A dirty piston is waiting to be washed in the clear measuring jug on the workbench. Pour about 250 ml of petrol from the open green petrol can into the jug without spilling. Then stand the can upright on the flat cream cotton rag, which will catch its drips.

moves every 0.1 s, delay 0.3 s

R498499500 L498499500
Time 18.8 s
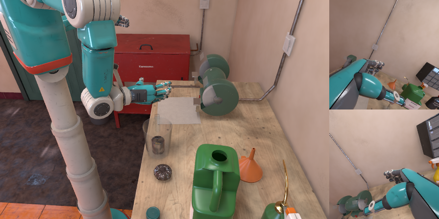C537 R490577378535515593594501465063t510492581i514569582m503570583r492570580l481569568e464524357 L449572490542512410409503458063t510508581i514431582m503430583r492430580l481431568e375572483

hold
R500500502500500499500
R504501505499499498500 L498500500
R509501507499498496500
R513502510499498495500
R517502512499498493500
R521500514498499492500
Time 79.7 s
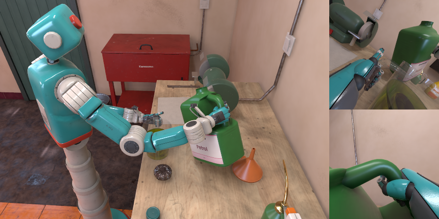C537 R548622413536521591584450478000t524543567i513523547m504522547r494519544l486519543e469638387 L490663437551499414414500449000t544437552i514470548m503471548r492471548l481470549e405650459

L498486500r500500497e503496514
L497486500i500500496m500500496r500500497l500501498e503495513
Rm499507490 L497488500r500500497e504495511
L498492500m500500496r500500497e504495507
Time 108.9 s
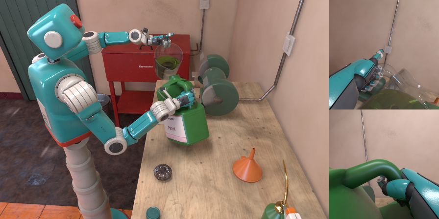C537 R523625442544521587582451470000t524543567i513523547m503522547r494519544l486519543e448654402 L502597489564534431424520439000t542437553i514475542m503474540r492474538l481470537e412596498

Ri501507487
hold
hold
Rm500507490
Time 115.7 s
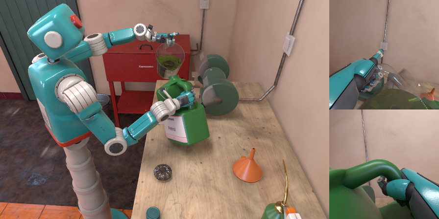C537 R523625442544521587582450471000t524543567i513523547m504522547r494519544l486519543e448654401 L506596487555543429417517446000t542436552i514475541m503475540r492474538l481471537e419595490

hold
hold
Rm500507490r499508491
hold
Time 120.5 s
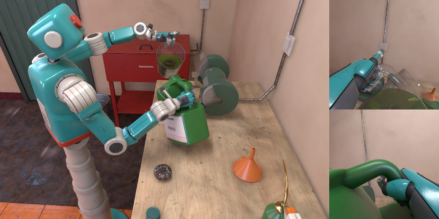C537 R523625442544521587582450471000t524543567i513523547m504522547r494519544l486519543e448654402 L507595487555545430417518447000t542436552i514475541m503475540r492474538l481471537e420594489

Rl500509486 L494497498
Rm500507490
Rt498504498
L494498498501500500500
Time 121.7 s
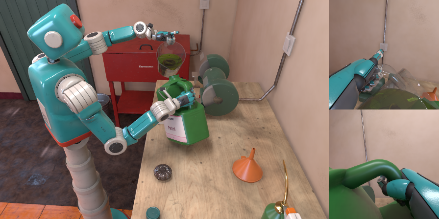C537 R523625442544521587582451470000t524543567i513523547m504522547r494519544l486519543e448654402 L506594486555547431417519447000t542436552i514475541m503475540r492474538l481471537e420593489

Rm500507490
Rl499508486
Rr499509491
hold
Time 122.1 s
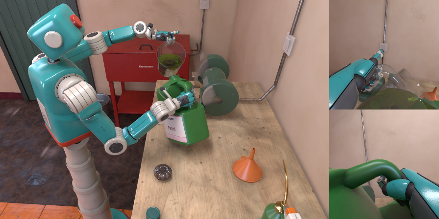C537 R523625442544521587582450470000t524543567i513523547m504522547r495519544l486519543e448654402 L506594486555547431417519447000t542436552i514475541m503475540r492474538l481471537e420593489

Lr500498497
hold
Rm499507490
hold
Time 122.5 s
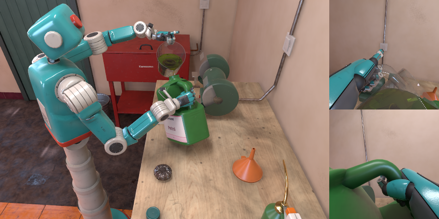C537 R523625442544521587582450470000t524543567i513523547m504522547r494519544l486519543e448654402 L506594486555547431417519447000t542437552i514475541m503475540r492475538l481471537e420593489

hold
Rr498509491
Rm500507490
Rt499504497
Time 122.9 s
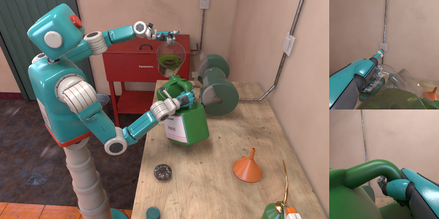C537 R523625442544521587582450470000t524543567i513523547m503522547r494519544l486519543e448654402 L506594486555547431417519447000t542437552i514475541m503475540r492474538l481471537e420593489

hold
hold
Rt499504498r500509491
Rm501507490
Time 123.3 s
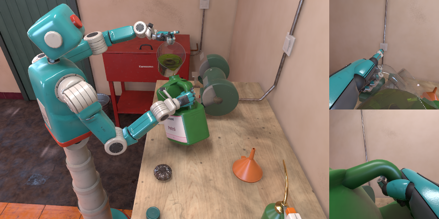C537 R523625442544521587582450470000t524543567i513523547m503522547r494519544l486519543e448654402 L506594486555547431417519447000t542437552i514475542m503475540r492474538l481471537e420593489

hold
hold
Rl500509485
hold
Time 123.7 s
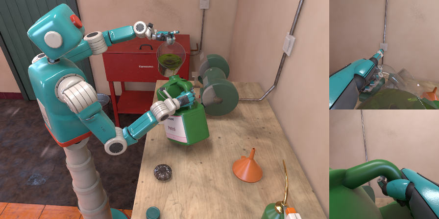C537 R523625442544521587582450471000t524543567i513523547m504522547r494519544l486519543e448654402 L506594486555547431417519447000t542437552i514475542m503475540r492475538l481471537e420593489

hold
Rm500507490
hold
hold
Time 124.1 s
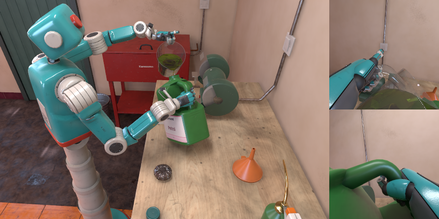C537 R523625442544521587582450471000t524543567i513523547m504522547r494519544l486519543e448654402 L506594486555547431417519447000t542437552i514475542m503475540r492475538l481471537e420593489

hold
hold
hold
hold
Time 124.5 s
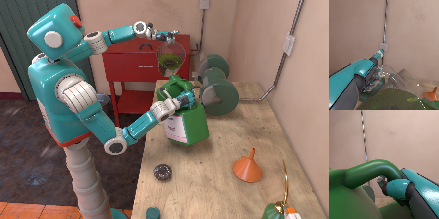C537 R523625442544521587582450471000t524543567i513523547m504522547r494519544l486519543e448654402 L506594486555547431417519447000t542437552i514475542m503475540r492475538l481471537e420593489

hold
Rm499507490
hold
Rl499508486
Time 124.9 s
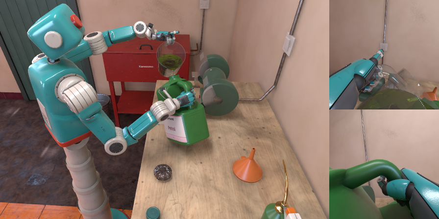C537 R523625442544521587582450470000t524543567i513523547m504522547r494519544l486519543e448654402 L506594486555547431417519447000t542437552i514475542m503475540r492474538l481471537e420593489

hold
Rm500507490
Rt498504498
hold
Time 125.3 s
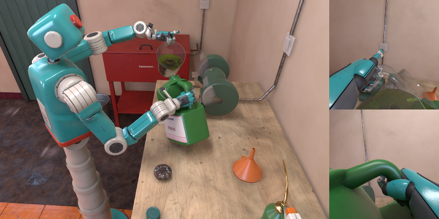C537 R523625442544521587582450471000t524543567i513523547m503522547r494519544l486519543e448654402 L506594486555547431417519447000t542437552i514475542m503475540r492475538l481471537e420593489

L495498498
L495496496
Rm501507490 L495495495501500500500
L495496496
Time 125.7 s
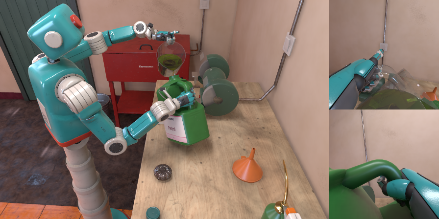C537 R523625442544521587582450471000t524543568i513523547m503522547r494519544l486519543e448654402 L506594486555547431417519447000t542437552i514475542m503475540r492475538l481471537e420593489

L494497497502500500500
Rr498508491l500509486 L494498497
L494498498
L494498498501500501500
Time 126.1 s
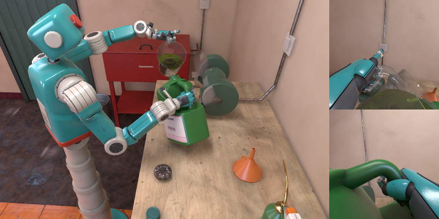C537 R523625442544521587582450470000t524543568i513523547m504522547r494519544l486519543e448654402 L507593486555548431417520447000t542437552i514475542m503475540r492475538l481471537e420592488

Rt498504497m500507490 L494498497
L494498498
Rr500509491
hold
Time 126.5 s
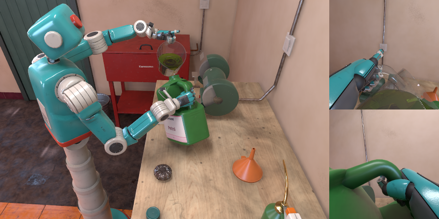C537 R523625442544521587582450471000t524543568i513523547m504522547r493519544l486519543e448654402 L507593485555549432417520448000t542437552i514475542m503475540r492475538l481471537e420592488

hold
Rt499504498
hold
hold
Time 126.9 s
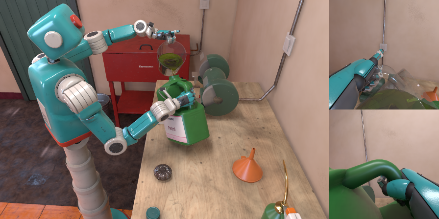C537 R523625442544521587582450471000t523543567i513523547m504522547r494519544l486519543e448654402 L507593485555549432417520448000t542437552i514475542m503475540r492475538l481471537e421592488

L494498498501500500500
hold
L494498498502500501500
Rm499507490l499508486 L494498497
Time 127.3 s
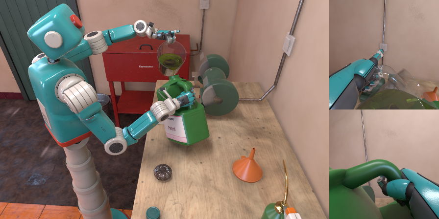C537 R523625442544521587582450471000t524543567i513523547m504522547r494519544l486519543e448654402 L507593485555549432417520448000t542437552i514475542m503475540r492475538l481471537e421592488

hold
L494498498501499500500
Rm500507490 L494498498
hold
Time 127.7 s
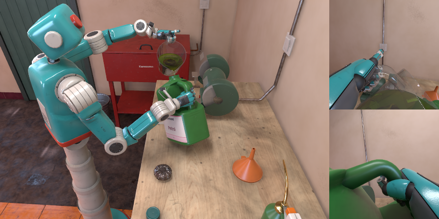C537 R523625442544521587582450471000t524543567i513523547m503522547r494519544l486519543e448654402 L507592485554550433417521448000t542437552i514475542m503475540r492475538l481471537e421591488

hold
Ri502507488
hold
hold
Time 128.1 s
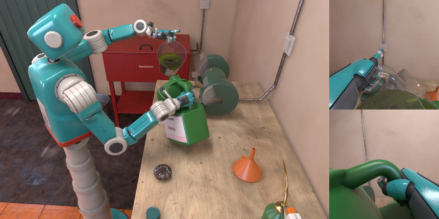C537 R523625442544521587582450471000t524543567i513523547m503522547r494519544l486519543e448654402 L507592485555551434418521448000t542437552i514475542m503475540r492475538l481471537e420591488

hold
Rm501507490 L494498498501500501500
L494498498502500501500
L494498498
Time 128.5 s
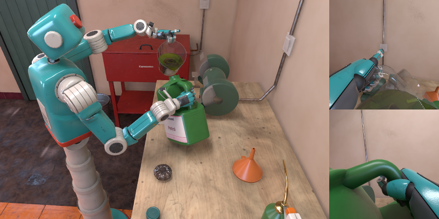C537 R523625442544521587582450471000t524543567i513523547m503522547r494519544l486519543e448654402 L507592485555551434417521448000t542437552i514475542m503475540r492475538l481471537e420591488

hold
Ri501507488
Rm500507490l500509486 L494499498501500500500
hold
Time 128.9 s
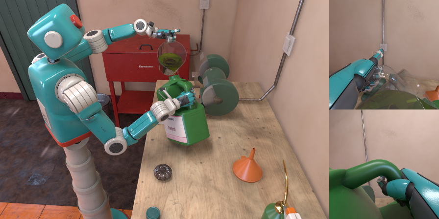C537 R523625442544521587582450471000t524543567i513523547m504522547r494519544l486519543e448654402 L507592485555552434417521448000t542437552i514475542m503475540r492475538l481471537e421591487

hold
hold
hold
hold
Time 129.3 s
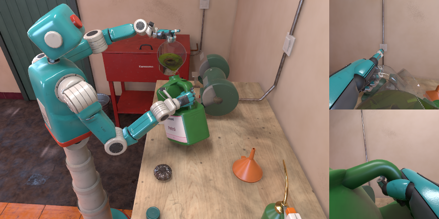C537 R523625442544521587582450471000t524543567i513523547m504522547r494519544l486519543e448654402 L507592485555552434417522448000t542437552i514475542m503475540r492475538l481471537e421591487

hold
hold
hold
hold
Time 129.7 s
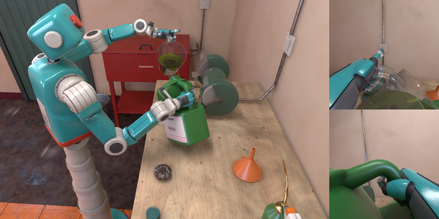C537 R523625442544521587582450471000t524543567i513523547m504522547r494519544l486519543e448654402 L507592484555552434417522448000t542437552i514475542m503475540r492475538l481471537e421591487

hold
hold
Rm499507490
Rl499508486
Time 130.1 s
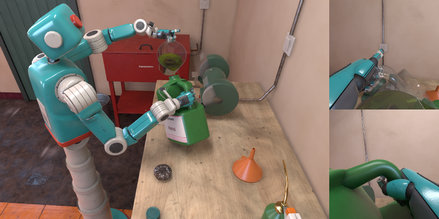C537 R523625442544521587582450471000t524543567i513523547m504522547r494519544l486519543e448654402 L507592485555552434417521448000t542437552i514475542m503475540r492475538l481471537e421591487

hold
Rt498504497m500507490
hold
hold
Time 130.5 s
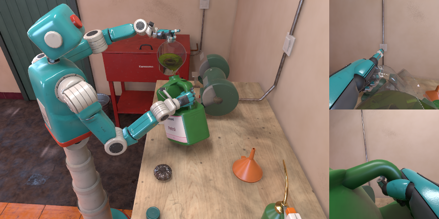C537 R523625442544521587582450471000t524543567i513523547m503522547r494519544l486519543e448654402 L507592485555552434417522448000t542437552i514475542m503475540r492475538l481471537e421591487

hold
hold
hold
Rm501507490
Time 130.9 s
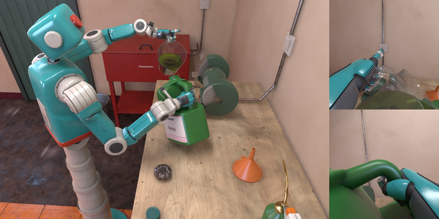C537 R523625442544521587582450471000t524543567i513523547m503522547r494519544l486519543e448654402 L507592485555552434417521448000t542437552i514475542m503475540r492475538l481471537e421591487

hold
hold
hold
Rt499503498
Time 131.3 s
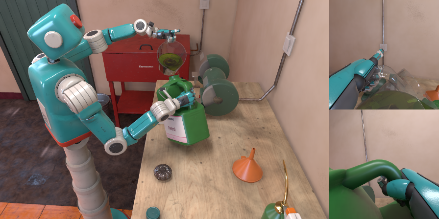C537 R523625442544521587582450471000t524543567i513523547m504522547r494519544l486519543e448654402 L507592485555552434417522448000t542437552i514475542m503475540r492475538l481471537e421591487

hold
Rm500507490l500509486
hold
hold
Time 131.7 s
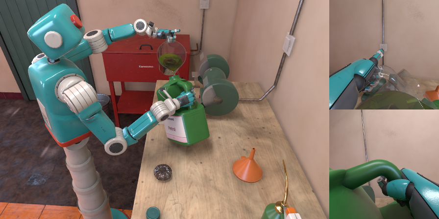C537 R523625442544521587582450471000t524543567i513523547m504522547r494519544l486519543e448654402 L507592485555552434417521448000t542437552i514475542m503475540r492475538l481471537e421591487

hold
hold
hold
Rt498503499
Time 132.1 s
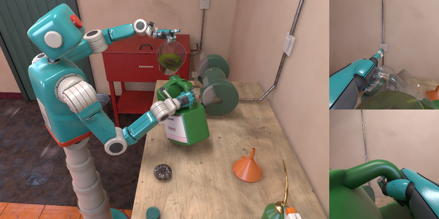C537 R523625442544521587582450471000t524543567i513523547m504522547r494519544l486519543e448654402 L507592485555552434417522448000t542437552i514475542m503475540r492475538l481471537e421591487

hold
hold
L493498499
Rt499504498
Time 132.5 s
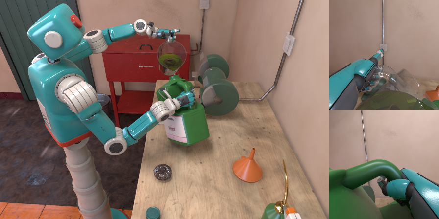C537 R523625442544521587582450471000t524543567i513523547m504522547r494519544l486519543e448654402 L507592484555552434417522448000t542437552i514475542m503475540r492475538l481471537e421591487

L492497498
L492497498
L492497499
Rl499508486
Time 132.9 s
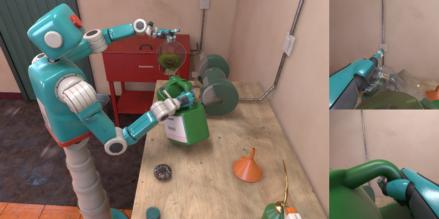C537 R523625442544521587582450471000t524543568i513523547m504522547r494519544l486519543e448654402 L507592485555552434417522448000t542437552i514475542m503475540r492475538l481471537e420591488

Rm499507490 L493498499
hold
hold
Rt498504497m500507490
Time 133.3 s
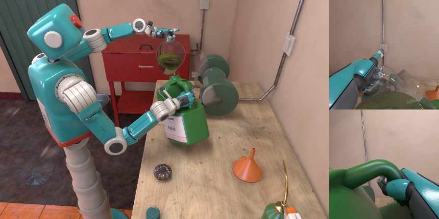C537 R523625442544521587582450470000t524543568i513523547m504522547r494519544l486519543e448654402 L506591485555552435417522448000t542437552i514475542m503475540r492475538l481471537e419590489

hold
hold
hold
hold
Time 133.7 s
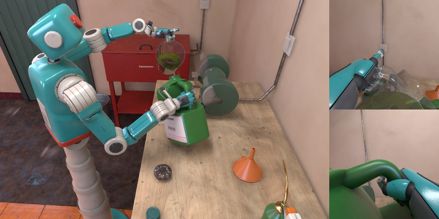C537 R523625442544521587582450470000t524543567i513523547m503522547r494519544l486519543e448654402 L506591485555552435417522448000t542437552i514475542m503475540r492475538l481471537e419590489

hold
Rt499504498
Rm501507490
hold
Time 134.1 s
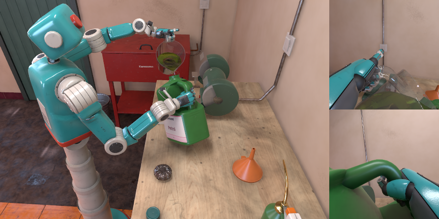C537 R523625442544521587582450470000t524543567i513523547m503522547r494519544l486519543e448654402 L506591485555552435417522448000t542437552i514475542m503475540r492475538l481471537e419590489

L494498498501500500500
Rr498508491 L494498498
Rl500509486
Rm500507490
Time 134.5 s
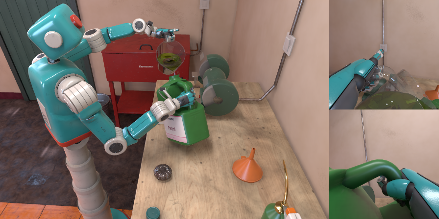C537 R523625442544521587582450470000t524543567i513523547m504522547r494519544l486519543e448654402 L506591485555552435417522448000t542437552i514475542m503475540r492475538l481471537e419590489

hold
hold
hold
Rr500509491
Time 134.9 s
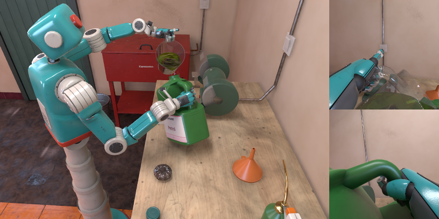C537 R523625442544521587582450470000t524543567i513523547m504522547r493519544l486519543e448654402 L506591484555553435417522449000t542437552i514475542m503475540r492475538l481471537e419590489

hold
L494498498501500501500
hold
hold
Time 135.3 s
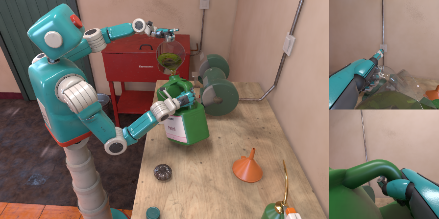C537 R523625442544521587582450470000t524543567i513523547m504522547r494519544l486519543e448654402 L506591485555553435417522448000t542437552i514475542m503475540r492475538l481471537e419590489

hold
hold
Rl499508486
Rm499507490
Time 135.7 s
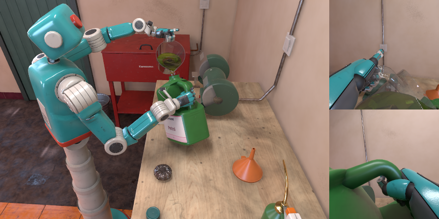C537 R523625442544521587582450470000t524543567i513523547m504522547r494519544l486519543e448654402 L506591484554553435417522449000t542437552i514475542m503475540r492475538l481471537e419590489

hold
L494498498
Rm500507490
hold
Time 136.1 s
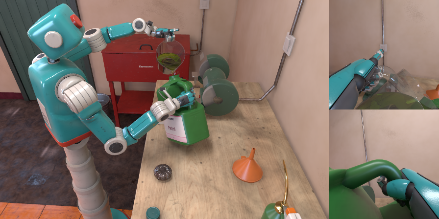C537 R523625442544521587582450470000t524543567i513523547m503522547r494519544l486519543e448654402 L506591484554553435417522449000t542437552i514475542m503475540r492475538l481471537e419590489

hold
Rt498504497
hold
L495498498
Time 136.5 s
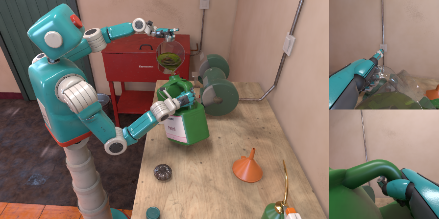C537 R523625442544521587582450470000t524543567i513523547m503522547r494519544l486519543e448654402 L506591485554553435417522449000t542437552i514475542m503475540r492475538l481471537e419590489

hold
Rm501507490
hold
hold
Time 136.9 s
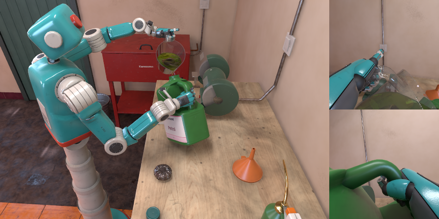C537 R523625442544521587582450470000t524543567i513523547m503522547r494519544l486519543e448654402 L506591484554553435417522449000t542437552i514475542m503475540r492475538l481471537e419590489

hold
hold
Rm500507490l500509486
hold
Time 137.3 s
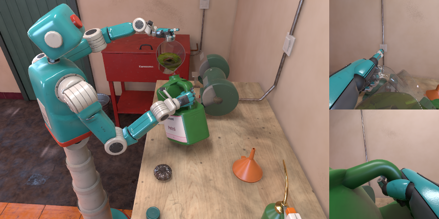C537 R523625442544521587582450470000t524543567i513523547m504522547r494519544l486519543e448654402 L506591484554553435417522449000t542437552i514475542m503475540r492475538l481471537e420590488

Rt499503498
hold
L493498498501500500500
hold
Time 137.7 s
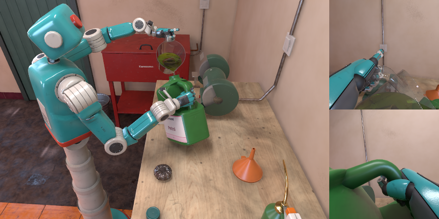C537 R523625442544521587582450470000t524543567i513523547m504522547r494519544l486519543e448654402 L506591484554553435417522449000t542437552i514475542m503475540r492475538l481471537e420590488

Rt499503499
hold
hold
hold
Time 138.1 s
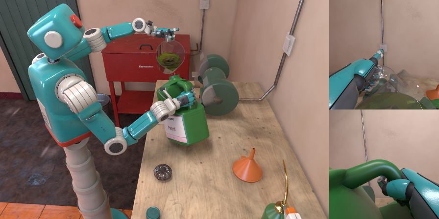C537 R523625442544521587582450470000t524543567i513523547m504522547r494519544l486519543e448654402 L506591484554554436417523449000t542437552i514475542m503475540r492475538l481471537e419589489

Rm499507490
hold
Rl499508486
Rt498504497
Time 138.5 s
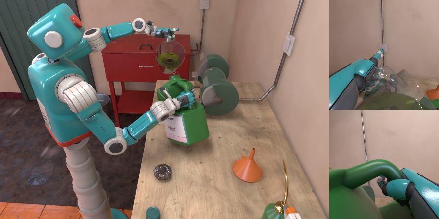C537 R523625442544521587582450470000t524543568i513523547m504522547r494519544l486519543e448654402 L506591484554554436417523449000t542437552i514475542m503475540r492475538l481471537e419589489

Rm500507490 L495498498
hold
hold
L494498499501500501500
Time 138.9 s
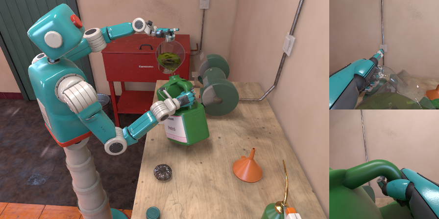C537 R523625442544521587582450470000t524543567i513523547m503522547r494519544l486519543e448654402 L506591484554554436417523449000t542437552i514475542m503475540r492475538l481471537e419589489

hold
Rm501507490
hold
L494499497
